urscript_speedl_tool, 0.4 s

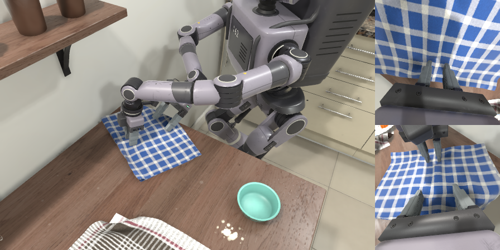R -84 706 732, -63 59 -50, -63 0 78, 73. L -190 710 646, -14 99 -9, 50 -1 -87, 29. Camera 1486, 1 70 71, 100 -2 0

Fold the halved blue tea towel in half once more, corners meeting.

speedl(in_tool([-0.007, -0.002, -0.010, 0.00, 0.00, 0.00]), a=5) # right
rq_move(56) # right
speedl(in_tool([0.000, 0.000, 0.000, 0.00, 0.00, 0.00]), a=5) # left
rq_move(176) # left
